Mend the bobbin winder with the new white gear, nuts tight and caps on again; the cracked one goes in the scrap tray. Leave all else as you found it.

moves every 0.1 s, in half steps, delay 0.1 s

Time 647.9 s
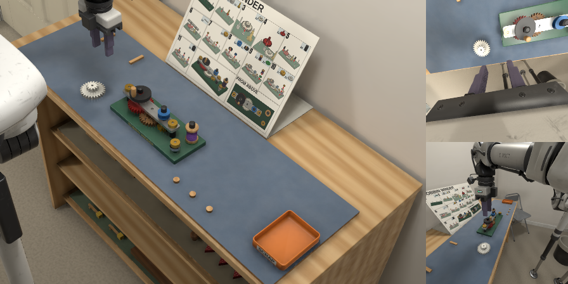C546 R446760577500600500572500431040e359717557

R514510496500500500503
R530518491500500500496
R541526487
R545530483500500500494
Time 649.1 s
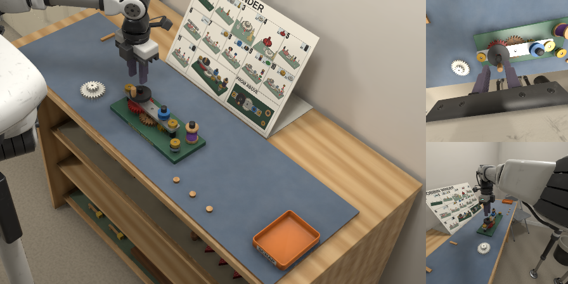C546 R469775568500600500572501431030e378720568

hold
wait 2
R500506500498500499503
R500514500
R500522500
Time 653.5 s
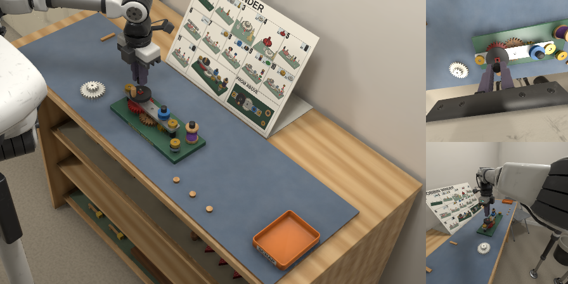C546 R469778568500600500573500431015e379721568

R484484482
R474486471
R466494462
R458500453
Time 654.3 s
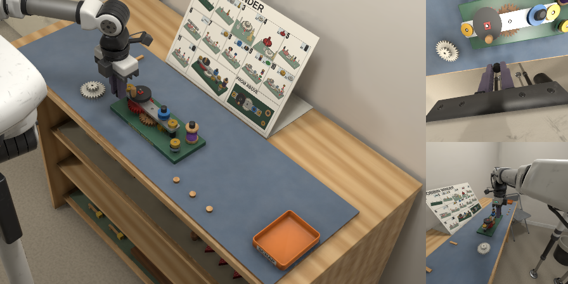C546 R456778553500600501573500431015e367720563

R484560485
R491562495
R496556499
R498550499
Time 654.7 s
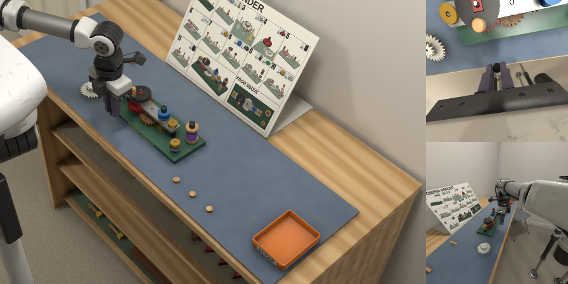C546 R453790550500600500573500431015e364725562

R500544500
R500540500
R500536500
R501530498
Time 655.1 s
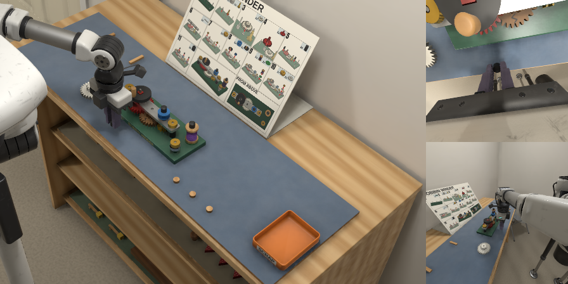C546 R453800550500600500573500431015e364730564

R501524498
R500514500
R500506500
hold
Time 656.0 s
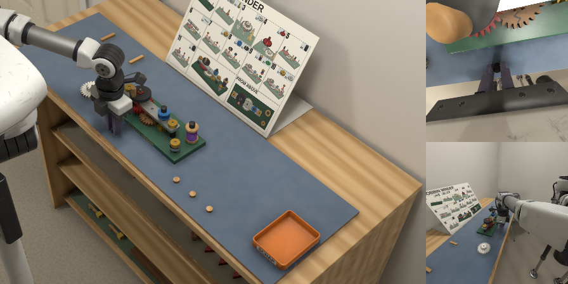C546 R453805550500600500573500431015e365733565

hold
hold
R500502500500500500514
R500502500500500500513
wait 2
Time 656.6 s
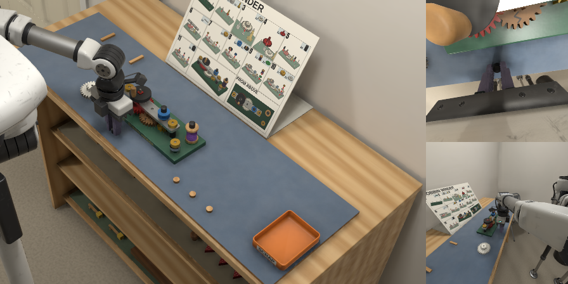C546 R453805550500600500573500431019e365733565

R500502500
hold
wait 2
R500488500
R500474500
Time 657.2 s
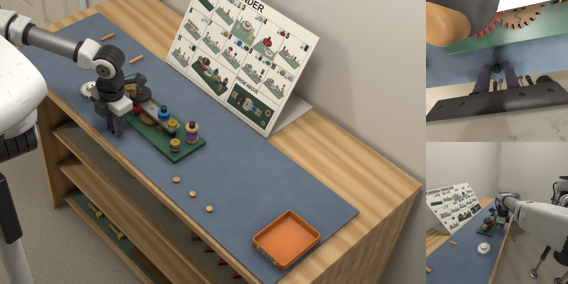C546 R453806550500600500573500431028e365733565

R500462500
R500456503
R499448502
R498438499
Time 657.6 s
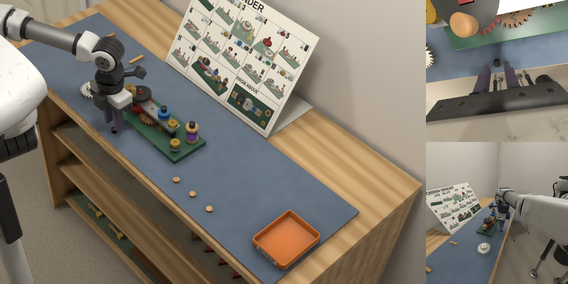C546 R453798550500600500572500431028e364729564

R500430497
R506426499
R522430502
R539440503
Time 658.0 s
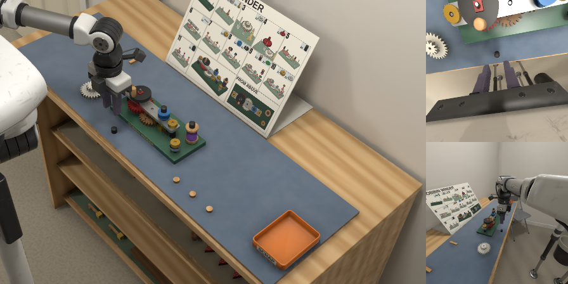C546 R453784550500600500573500431028e364723562

R556462504
R567482503e571476524
R571496501
R572500500
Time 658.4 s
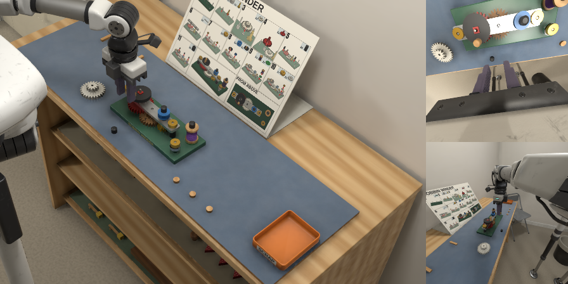C546 R464775550500600500573500431028e375717566

R567502500
R561502501
R554508500
R547516499
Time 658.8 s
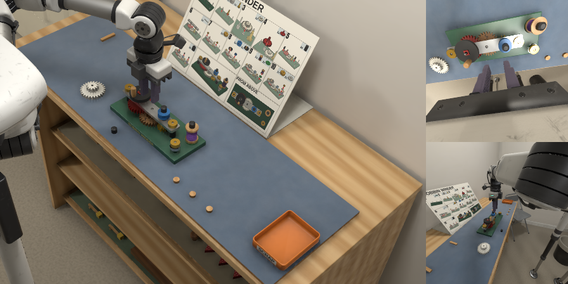C546 R478775550499600500573500431028e390715570

R531526500
R517532501
R506532502
R500528500
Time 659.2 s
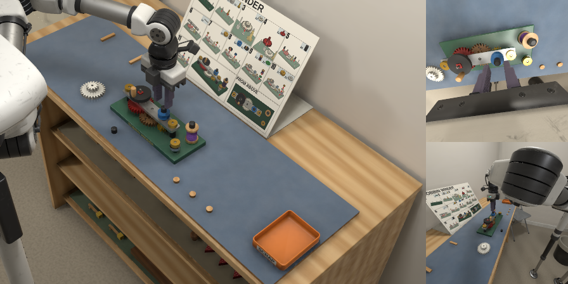C546 R486780551500600500573500431028e398717572

R497522500
R499516502
R500510500
R500504500
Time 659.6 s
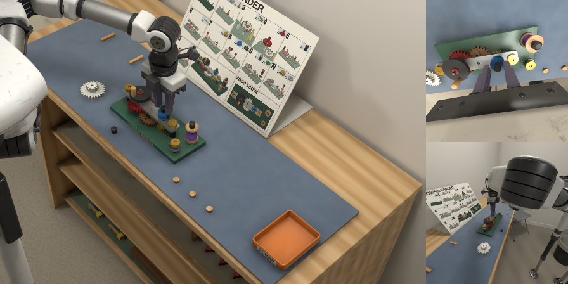C546 R486785551500600500573500431028e398720573

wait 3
R500500500500500500492
R500502497
hold
hold
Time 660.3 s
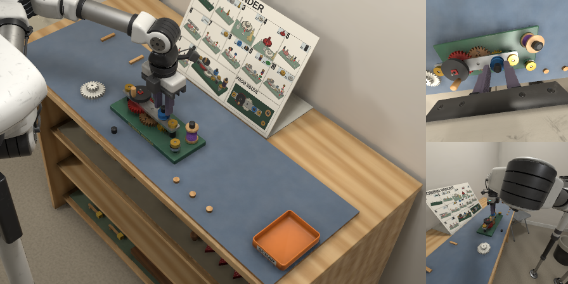C546 R486786551500600500573500431028e398720573

hold
R500500500500500500492
hold
R500500500500500500494
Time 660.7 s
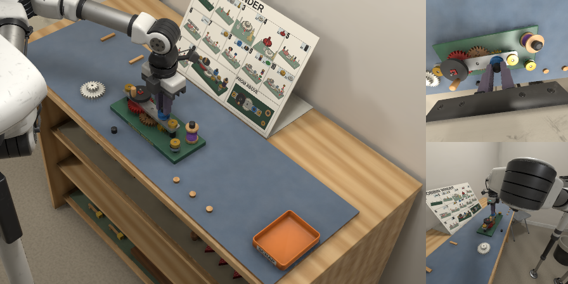C546 R486786550500600500572500431016e398720573

hold
R500500500500500500494
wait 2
R500498500
R500494500
R500492500
R500488500
R500492500
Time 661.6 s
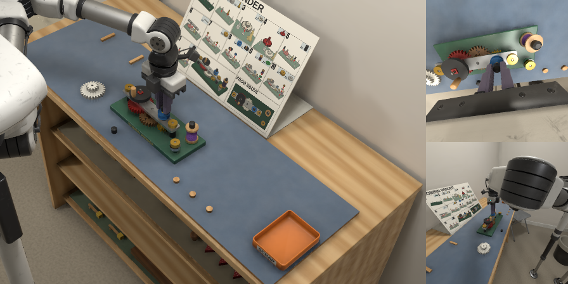C546 R486785550500600500572500431015e398720573

R500492500
R500490500
R500488500
R499486502
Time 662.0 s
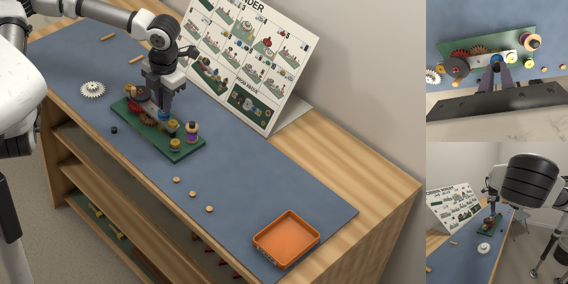C546 R486783550500600500573500431015e398719572

R499482502
R497478500
R497478500
hold
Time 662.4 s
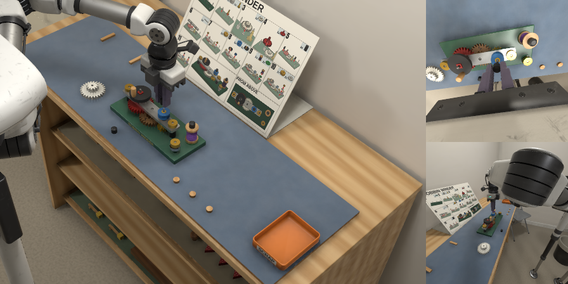C546 R485778551500600500573500431015e397717572

R500496500
hold
hold
R488498493
R474498487
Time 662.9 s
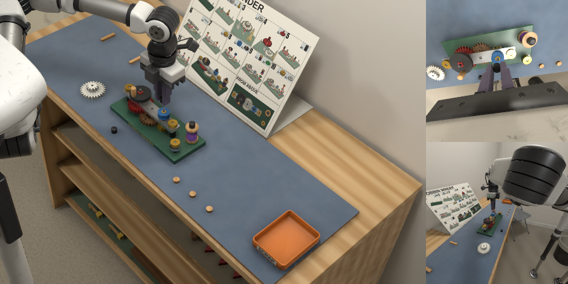C546 R485777550500600500573500431015e397717571

R463496483
R456496477
R449500474
R443506475e447496486
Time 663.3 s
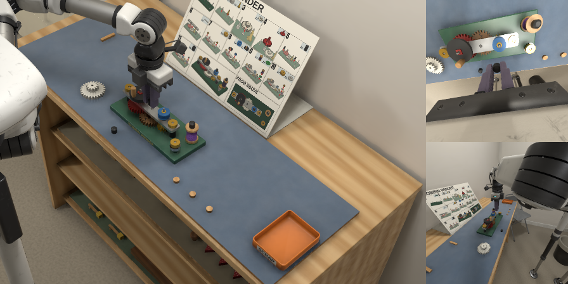C546 R477777546500600500573500431015e390716570

R445522476
R451536481
R464552487
R475558493
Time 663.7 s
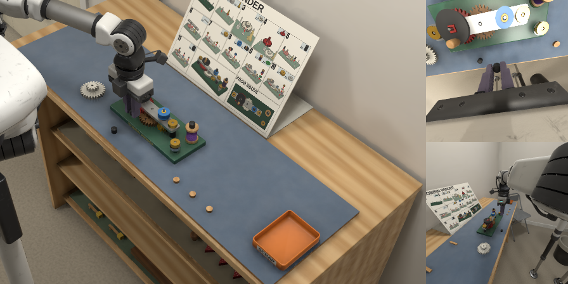C546 R466782541500600500573500431015e380717568

R487556497
R496550499
R498546499
R498544499
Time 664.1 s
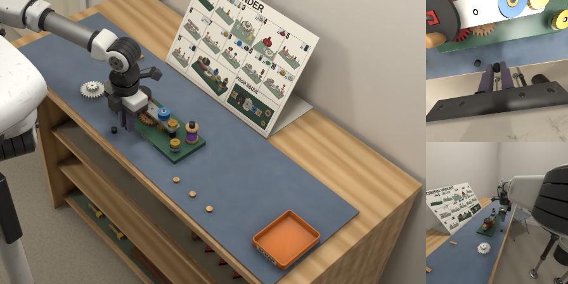C546 R463794541500600500572500431015e378722568

R500538500
R502532501
R502526501
R499522502
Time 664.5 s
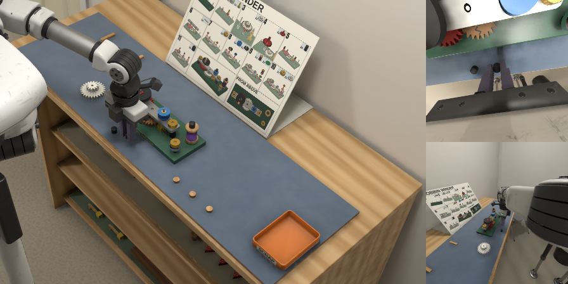C546 R463802541500600500572500431015e379726570

R500518500
R498514499
hold
R500502500
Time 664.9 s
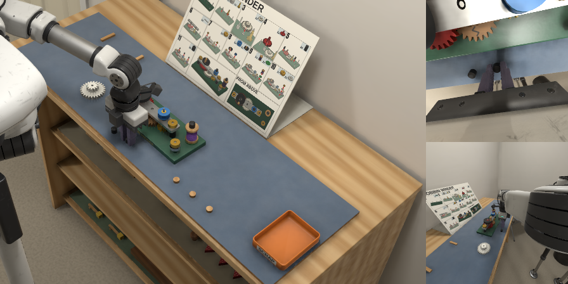C546 R463805541500600500572500431015e380728570

hold
hold
R500500500500500500515
hold
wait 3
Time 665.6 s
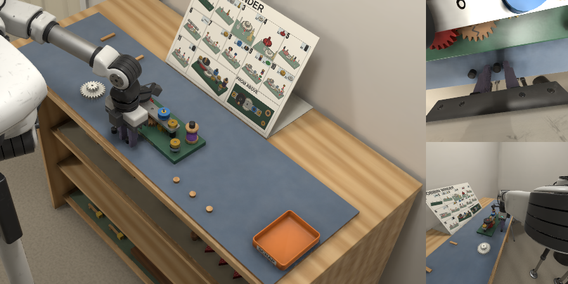C546 R463805541500600500573500431030e380728570

hold
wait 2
R501488498
R501474498
R502462501500494500500
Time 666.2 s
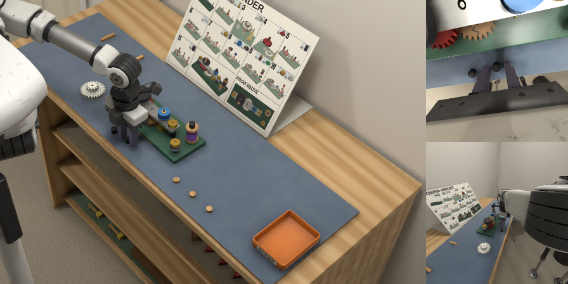C546 R463804541500600500573500431030e380728570

R500458500500484500505
R500456500500474500500
R498456499500468500504
R500460500500464500500
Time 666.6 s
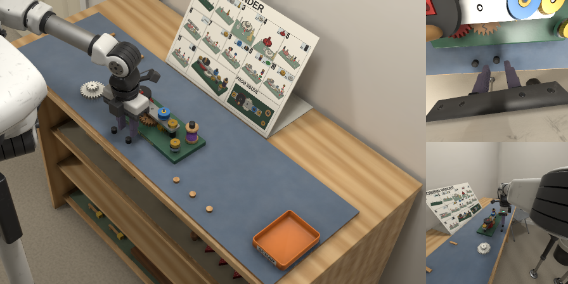C546 R463795541500600500581500442030e379723569

R500466500500464500506
R500468503500464500500
R500468503500462500504
R504470501500462500500
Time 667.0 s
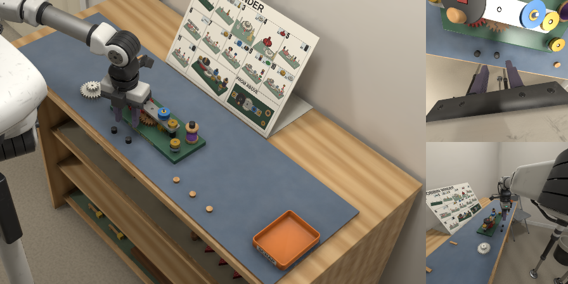C546 R463787541500600500594500466038e377718567

R507472501500464500500e504490498
R512474504498464499500
R515476507498464499503e511504506
R519480508500464500500
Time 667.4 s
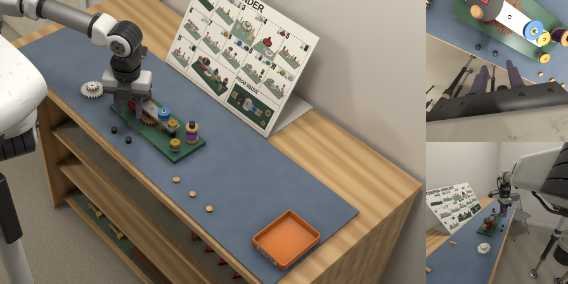C546 R465781542501600500600499493041e378714566

R522486508500464500500
R524492509500464500500e526504509
R526494509500464500503e529522516
R528496513500464500500
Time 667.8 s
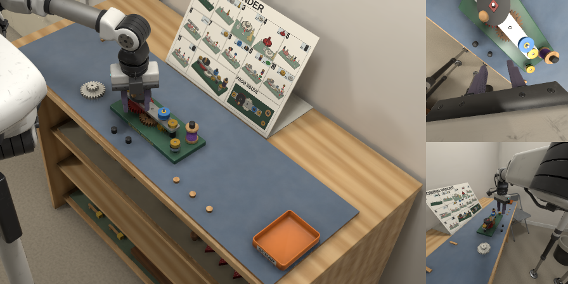C546 R470778543500600500598500520044e382714567

R530498514500462500500
R530498514500462500500
R533500514500464500500e527494504
R533502514500464500500e531512510
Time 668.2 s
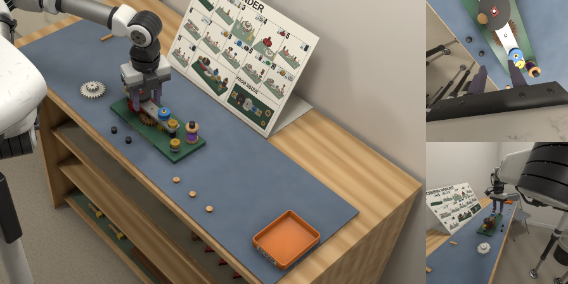C546 R476778546500600500589500546044e388714569

R533504514500464500500e533526514
R536512513501470498500
R534522515501478498500
R524530512500488500500
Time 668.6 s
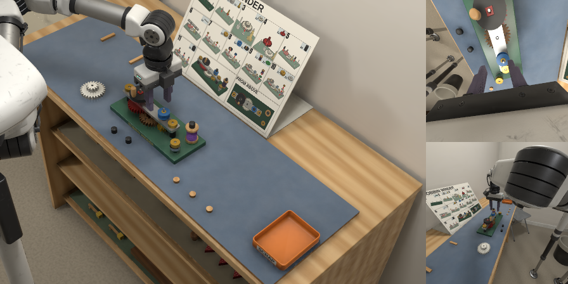C546 R483780549500600500576500565044e395717571

R514536509
R506534505
R500530503
R497526500
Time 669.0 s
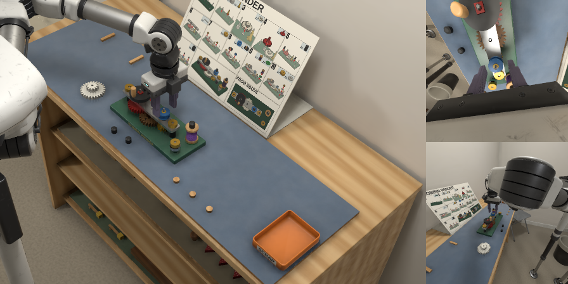C546 R486787551500600500573500568044e399720572

R497520500
R498512499
hold
hold
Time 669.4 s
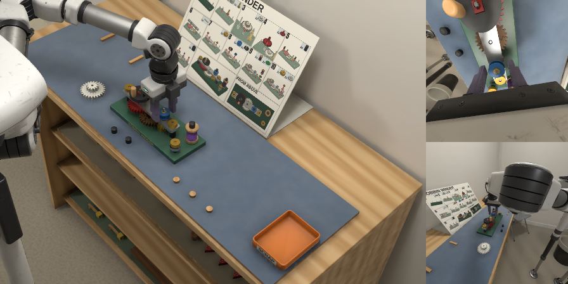C546 R486790551500600500573500568044e399722573

hold
R498500499500500500496
hold
R500500497
hold
R500500500500500500496
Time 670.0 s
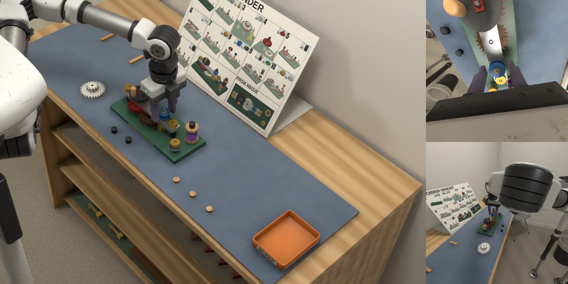C546 R485790550500600500573500568040e399722573

hold
R500500500500500500496
hold
R500500500500500500496
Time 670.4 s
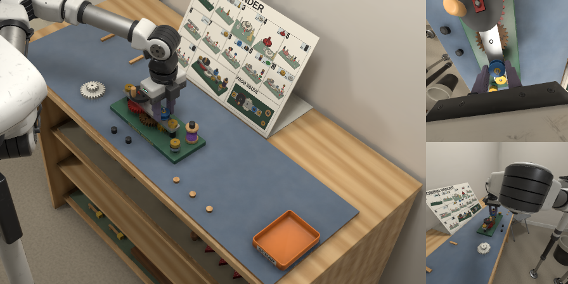C546 R485790550500600500573500568032e399722573

hold
R500500500500500500496
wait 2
R500496500
R499494502
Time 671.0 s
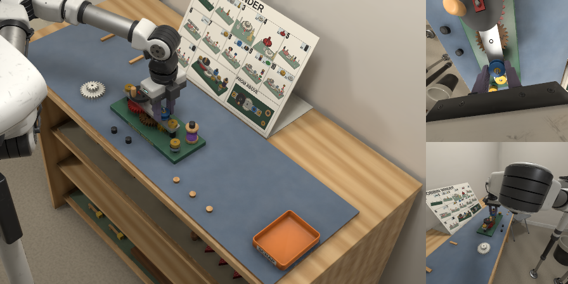C546 R486790550500600500573500568031e399722573

R499492502
R500492500
R501492498
R500490500
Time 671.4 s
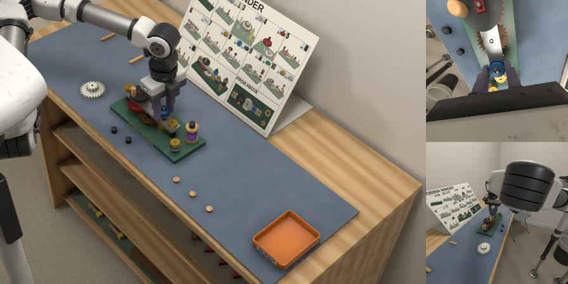C546 R485789550500600500573500568031e398721573

R502486501
R502484501
R500484500
R500486500
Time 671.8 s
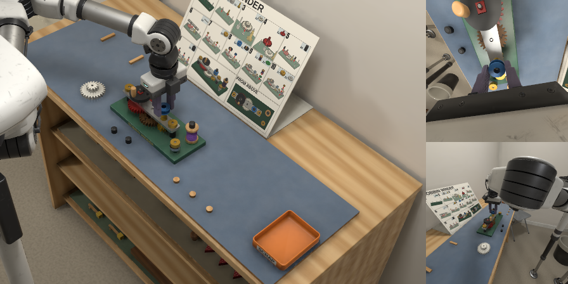C546 R486786551500600500573500568031e398720572

R498484499
R500482497
R500482500
R502486501
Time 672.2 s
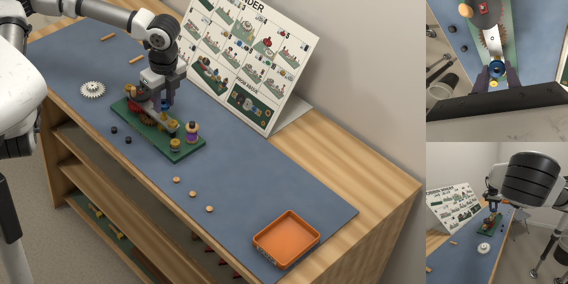C546 R485782550500600500573500568031e398718572

hold
R500498500
hold
hold
R492500488
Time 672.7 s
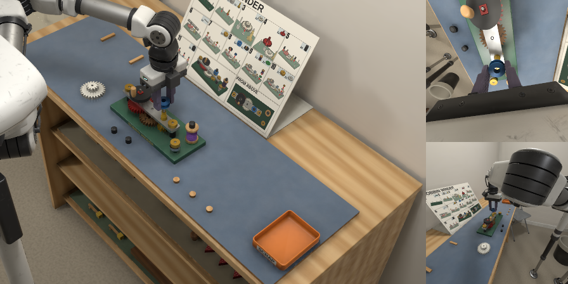C546 R486781550500600500573500568031e398717572

R483500473
R478498461
R472498452
R465500441
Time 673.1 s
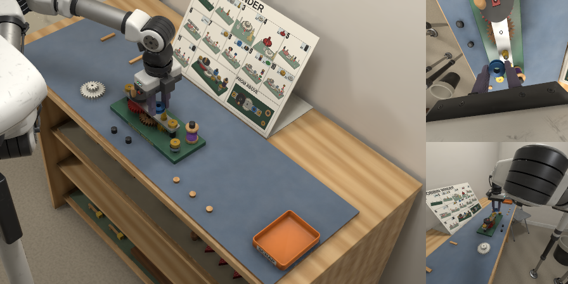C546 R482780544500600500573500568031e396716571

R462506433
R467522439
R474540456
R486554476
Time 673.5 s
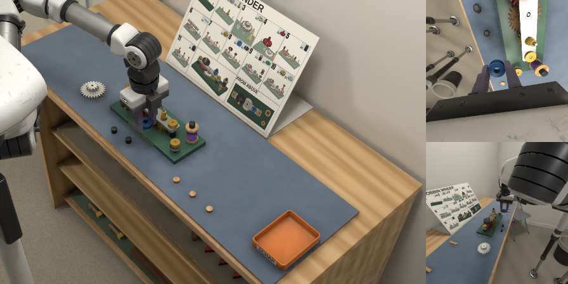C546 R475784531500600500573500568031e394715570

R496556492
R500554500
R500550500
R499544502
